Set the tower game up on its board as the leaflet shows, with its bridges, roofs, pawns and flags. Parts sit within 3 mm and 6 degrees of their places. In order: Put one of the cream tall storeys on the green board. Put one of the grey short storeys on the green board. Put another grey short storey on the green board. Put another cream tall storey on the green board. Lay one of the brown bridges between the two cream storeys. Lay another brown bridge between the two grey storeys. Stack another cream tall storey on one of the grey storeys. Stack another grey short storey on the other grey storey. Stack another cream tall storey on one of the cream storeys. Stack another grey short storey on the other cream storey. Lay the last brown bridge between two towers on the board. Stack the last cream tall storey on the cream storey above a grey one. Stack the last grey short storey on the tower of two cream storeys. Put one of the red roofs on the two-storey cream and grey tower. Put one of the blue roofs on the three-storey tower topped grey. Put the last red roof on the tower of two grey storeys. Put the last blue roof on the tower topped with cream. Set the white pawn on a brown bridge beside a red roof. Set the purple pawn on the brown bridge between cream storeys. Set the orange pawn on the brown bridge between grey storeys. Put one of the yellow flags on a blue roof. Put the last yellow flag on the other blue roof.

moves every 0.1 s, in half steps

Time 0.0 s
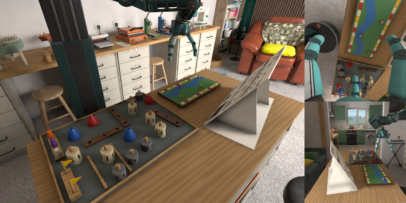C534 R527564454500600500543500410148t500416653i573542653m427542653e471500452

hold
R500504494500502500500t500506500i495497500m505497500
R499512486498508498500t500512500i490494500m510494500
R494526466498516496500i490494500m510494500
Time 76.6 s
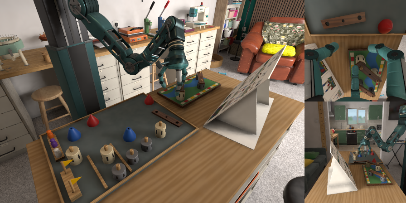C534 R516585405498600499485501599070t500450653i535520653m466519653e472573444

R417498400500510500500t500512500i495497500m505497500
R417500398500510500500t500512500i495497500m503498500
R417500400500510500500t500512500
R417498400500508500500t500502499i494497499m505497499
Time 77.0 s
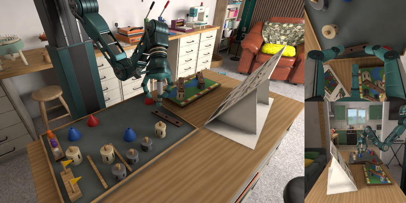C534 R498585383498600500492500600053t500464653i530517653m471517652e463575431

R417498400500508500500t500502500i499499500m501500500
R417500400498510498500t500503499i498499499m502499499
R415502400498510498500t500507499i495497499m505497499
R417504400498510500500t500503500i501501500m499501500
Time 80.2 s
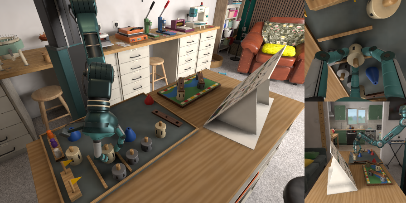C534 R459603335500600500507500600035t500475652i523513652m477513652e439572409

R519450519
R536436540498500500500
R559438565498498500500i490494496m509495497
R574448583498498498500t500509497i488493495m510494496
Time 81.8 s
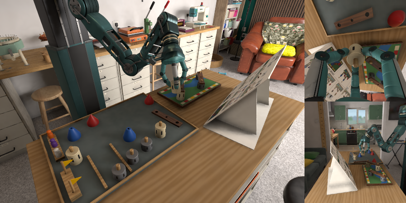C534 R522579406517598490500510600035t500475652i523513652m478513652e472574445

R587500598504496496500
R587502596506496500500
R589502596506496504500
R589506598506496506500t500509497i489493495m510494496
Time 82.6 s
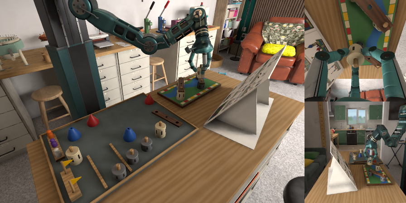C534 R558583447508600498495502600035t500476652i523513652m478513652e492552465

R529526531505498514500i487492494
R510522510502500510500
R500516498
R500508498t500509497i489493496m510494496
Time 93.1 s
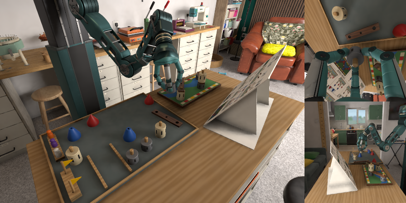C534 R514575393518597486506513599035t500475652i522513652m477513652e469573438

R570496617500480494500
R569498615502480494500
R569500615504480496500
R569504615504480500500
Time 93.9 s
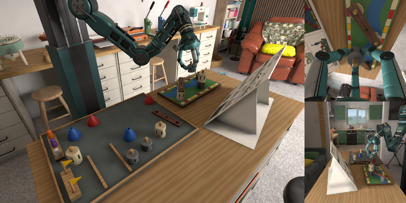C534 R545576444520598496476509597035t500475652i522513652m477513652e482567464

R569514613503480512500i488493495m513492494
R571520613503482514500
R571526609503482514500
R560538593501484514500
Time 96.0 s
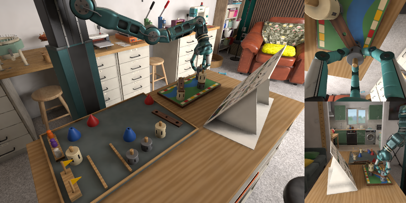C534 R565595478500600500457500590035t500475652i522513652m477513652e493547481

R500510500m509493496
R500510500m509493496
R500512500i491495497m509493496
Rt500510496i490494496m511492495
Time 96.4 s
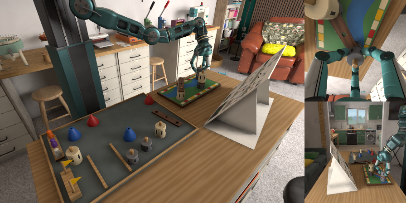C534 R565596479500600500457500590035t500475652i522513652m477513652e493547481

R500498500t500511496i488493495m513491494
Rm512491494
Rm512491494
Rm512491494
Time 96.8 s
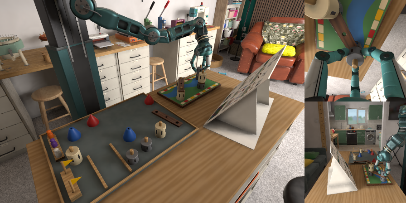C534 R565596479500600500457500590034t500475652i522512652m477513651e493547481

Rm512491494
Rm512491494
Rt500508497i493496497m508493496
Rt500505498i496498498m505496498
Rt500501500i499500500m501499500
Rt500499500i501500500m499500500
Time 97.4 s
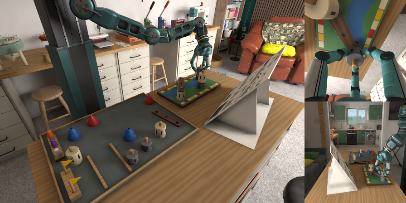C534 R565596479500600500457500590035t500475652i522513652m477513652e493547481

Rt500499500
Rt500498500i502501500m499501500
Rt500498500i502501500m498501500
Rt500493500i505503500m495503500
Rt500494500m495503500
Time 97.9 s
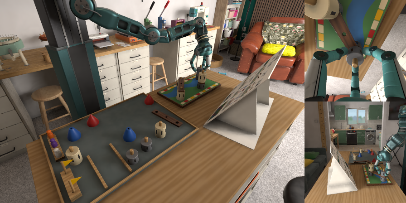C534 R565596479500600500457500590042t500471653i525514652m474515652e493547481

Rm497502500
Ri502501500
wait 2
R500498500
R500490500e498492500
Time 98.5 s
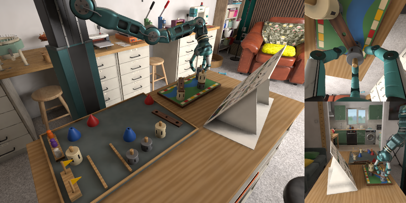C534 R565596479500600500457500590050t500466653i529516652m471517652e493547481

R500474500e498476500
R500460500e498464500
R498452500e500460500
R498452500e500460500
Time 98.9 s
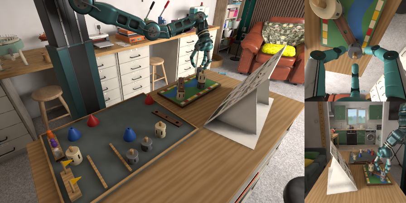C534 R565588479500600500457500590051t500466653i529517652m471517652e493540481

R500460500e500462500
R502464500e500464500
R500468498e498466500
R500462498e498462500
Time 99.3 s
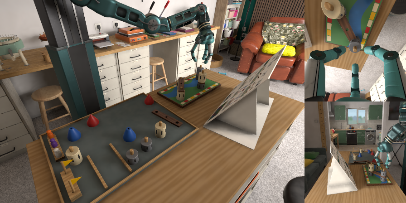C534 R565580479500600500457500590051t500466653i529517652m471517652e494532481

R500462500e498460500
R500462500e500460502
R500462500e498462502
R500462500e498462500
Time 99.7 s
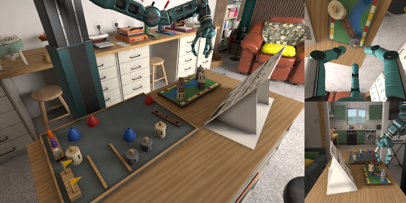C534 R565571478500600500457500590051t500466653i529517652m471517652e494524481

R500468500e498464500
R500482500e498474500
Re498488500
hold
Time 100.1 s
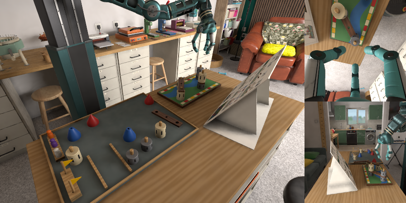C534 R565567479500600500457500590051t500466653i529517652m471517652e493518481

hold
hold
R498498498
R494492490
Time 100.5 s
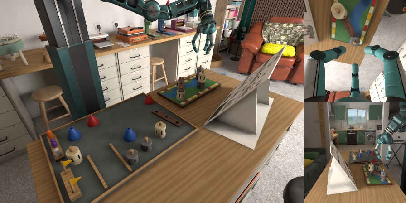C534 R565567478500600500457500590051t500466653i529517652m471517652e493518481

R487486477
R474484451
R460488426500502500500
R447492402500504500500
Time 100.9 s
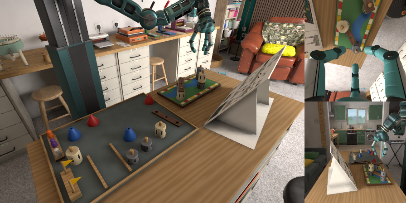C534 R560564469500600500457500590051t500466653i529517652m471517652e490527476

R441496391498504500500
R439500385498504502500
R439504387500504502500
R439508387
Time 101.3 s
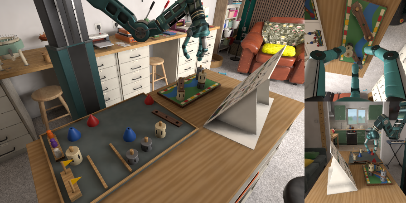C534 R545564442500600500460500592051t500466653i529517652m471517652e482538463

R439510389500504500500
R441512387
R441516387498504502500
R441518387498504502500
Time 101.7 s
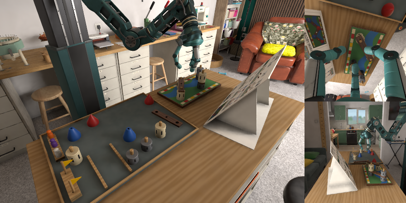C534 R534567420500600500462500593051t500466653i529517652m471517652e473545451

R439518389500504500500
R439522389
R439526391498504500500
R439528391
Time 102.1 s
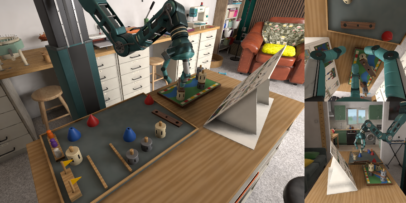C534 R519572393500600500465500594051t500466653i529517652m471517652e465549440

R441530391500504500500
R443538393500504500500
R445546396498504500500
R454554412
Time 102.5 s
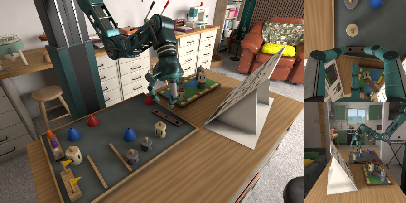C534 R507581371500600500468500595051t500466653i529517652m471517652e457549430

R465556432
R480544461
R491530486498502498500
R498516498
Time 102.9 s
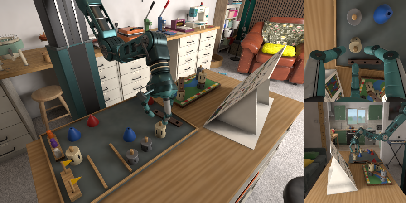C534 R503590363500600500468500595051t500466653i529517652m471517652e454549427

R498510500
hold
hold
hold
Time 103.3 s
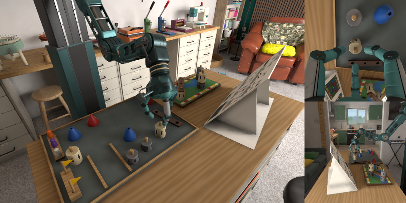C534 R503591363500600499468501595051t500466653i529517652m471517652e453550427

R500514500
R500532498502500502500
R500548498
R502554498t500504499i498499500m502499500
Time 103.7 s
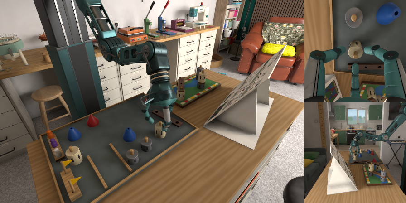C534 R503598363499600500468499595051t500466653i529517652m471517652e453550427

R500546500t500506499i496498500m503498500
R500528500t500505500
R500512500t500504500i496498500m503498500
Rt500504500i496498500m503498500
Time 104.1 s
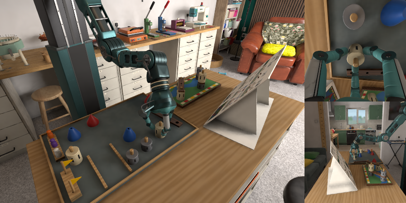C534 R503604363500600500468499595041t500472652i525514652m474515652e452550427

Rt500505500i496498500m503498500
Ri496498500m503498500
Rt500501500i499500500m499500500
Rt500504498i494497497m505497498
R500498500t500508497i489494495m510494496
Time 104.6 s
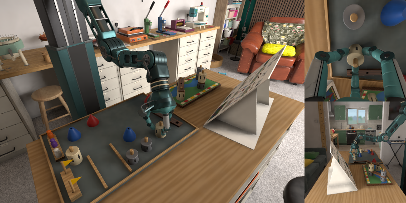C534 R503604363500600500468500595037t500475653i523513653m475514652e452551428

R500486500t500511495i485492493m514492494
R500468504
R507446520t500510496
R516430541t500506498i491495497m509495497
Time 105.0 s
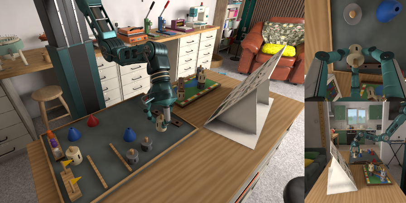C534 R504595365500600500468500595035t500476652i522513652m477514652e453551428

R531428571i490495496
R542436594t500508497i489494496m511494496
R549448606t500509496i487493495m512493495
R551458612t500510496i487493494m513493494
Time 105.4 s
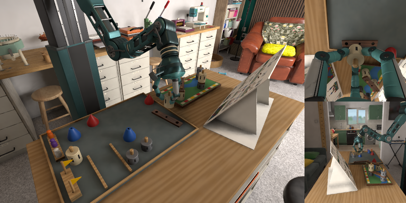C534 R513582385500600499468501595035t500476652i522513652m476514652e457552436

R551468616
R552476618
R552484620
R551492616t500508497i489494496m511494496
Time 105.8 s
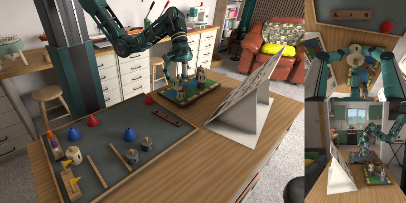C534 R524578411500600500468500595035t500476652i522513652m477513652e463552446

R543508596t500506498i491495497m508495497
R531520571
R516526539
R505524512i491495496
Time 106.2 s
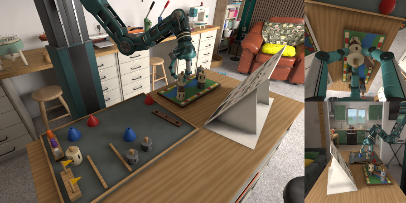C534 R529582424499600500468500595035t500475652i522513652m476514652e466552454

R500516500
R500508498
R500504500
hold
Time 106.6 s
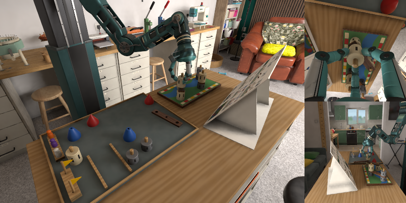C534 R529584423500600500468500595035t500475652i522513652m476514652e465552454

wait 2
R500500500
R500504500
R500508500498500498500
R500510500
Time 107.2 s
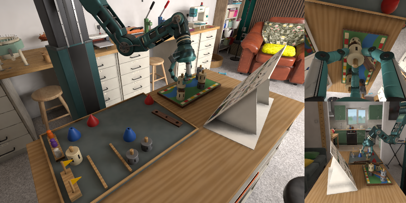C534 R529585423500600500468500595035t500475652i522513652m476514652e465553454

R500510500
R500510500
R500512500
R500512500
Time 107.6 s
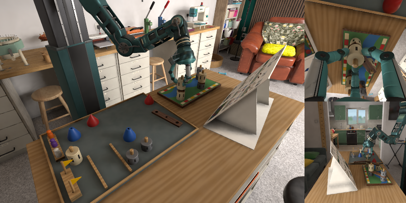C534 R529587423500600499468501595035t500475652i522513652m476514652e464553455

R500510500
R500508500
R500512500t500508497i490495496m510494496
R500500500t500510496i488494495m512492495
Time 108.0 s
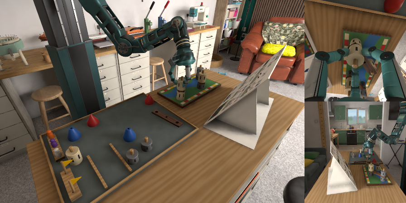C534 R529588423501600499468501595035t500476652i522513652m477514652e463554455

Rm512492495
Rm512492495
Ri488494495m512492495
hold
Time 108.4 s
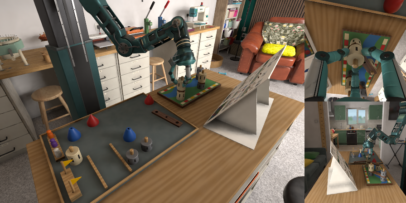C534 R529588423500600499468501595035t500476652i522513652m477514652e463554455

hold
Rt500506498i493496497m507495497
Rt500501500i499499500m501499500
Rt500499500i501500500m499500500
Rt500498500i501501500m499501500
Rt500498500i502501500m498501500
Rt500498500i502501500m498501500
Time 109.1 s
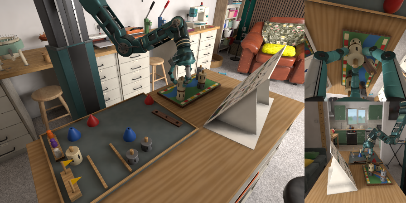C534 R529588423500600499468501595040t500473652i524514652m474515652e463554455

Rt500494500i505503500m496503500
Rm497502500
Rm498501500
Rt500498500
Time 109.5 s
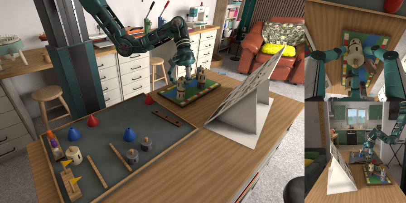C534 R529588423500600499468501595049t500468652i528516652m471517652e463554455

R500494500
R500482500
R500464500
R500444498
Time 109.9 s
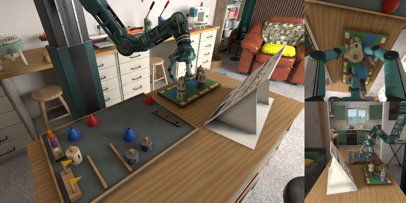C534 R529582423501600499468501595050t500467652i529517652m471517652e465553454

R495436488
R482450465
R467468437500502502500
R452482410500506502500
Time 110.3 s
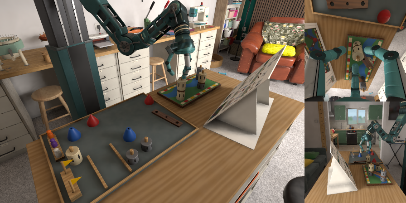C534 R525573414500600499469501595050t500467652i529517652m471517652e467551450

R443490393500506500500
R439498385500506500500
R439504385500506500500
R438510383500506500500
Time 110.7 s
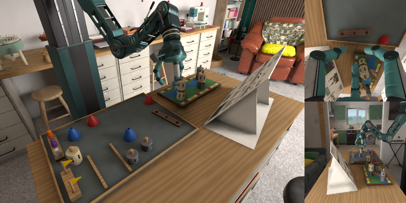C534 R511573389500600500474500597050t500467652i529517652m471517652e461551438

R438516383500506500500
R438522383500506500500
R441528387498506500500
R443536391498504500500
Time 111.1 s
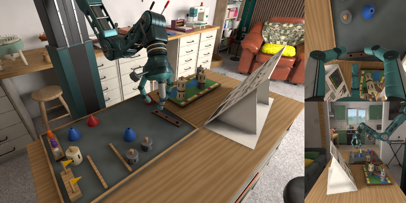C534 R498578364500600500478500598050t500467652i529517652m471517652e455549427

R449544398498504500500
R458556416498504500500
R469556439498504500500
R485544469
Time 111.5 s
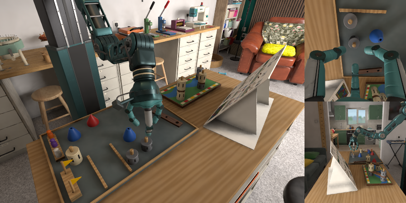C534 R490589348499600501481499598050t500467652i529517652m471517652e450546418

R496528490
R500516500
R500508500
hold
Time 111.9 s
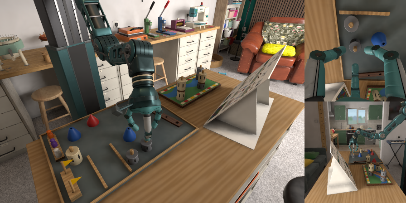C534 R490592347500600500481500598050t500467652i529517652m471517652e450546418

hold
hold
R502510502
R502522502
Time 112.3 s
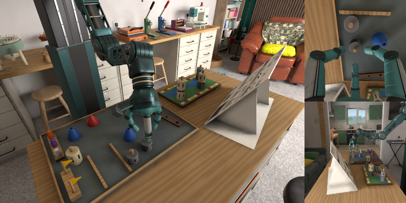C534 R490594347500600500481500598050t500467652i529517652m471517652e450546418

R500542502
R500554502
R500552500500500498500
R500542500500500498500t500502500i498499500m502499500
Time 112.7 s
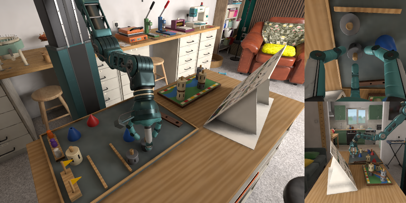C534 R490603347500600500481500598050t500467652i529517652m471517652e449547419

R500528500t500505500i496498500m504498500
R500518500
Rt500505500i496498500m504498500
R500502500t500505500i496498500m504498500
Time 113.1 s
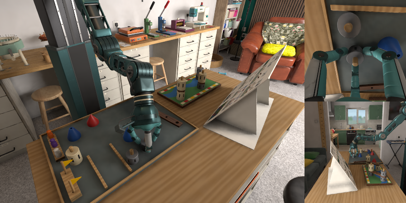C534 R490607347500600500481500598040t500472652i525514652m475514652e449547419

Rt500505500i496498500
R500500500t500502500i499499500m504498500
Rt500502499i497498499m502499499
Rt500506497i492495497m508496497
R500498500t500510496i488493495m511494495
R500486502i488493495
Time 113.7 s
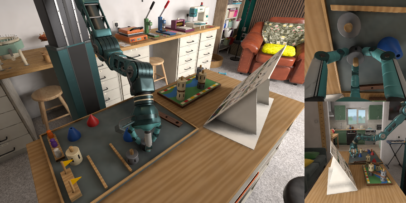C534 R490607347500600500481500598036t500475652i523513652m477513652e449547419

R500470508
R502450532i488493495m511494496
R505438562500498500500m511494495
R507442596t500510496i487492494m512493495
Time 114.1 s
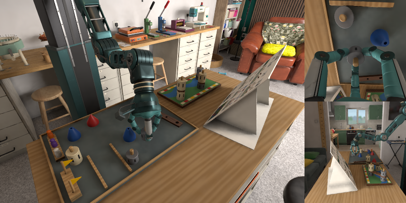C534 R490598354501600499480501598035t500475652i523513652m478513652e448551424

R510450620502496502500
R516460629502496502500
R524466631502496502500
R528472629502496502500
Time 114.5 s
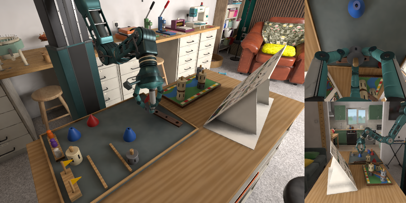C534 R494588380500600499478501597035t500475652i523513652m478513652e446559439

R534476627502496500500
R542478628502496500500
R548482628502496502500
R556486626502496502500
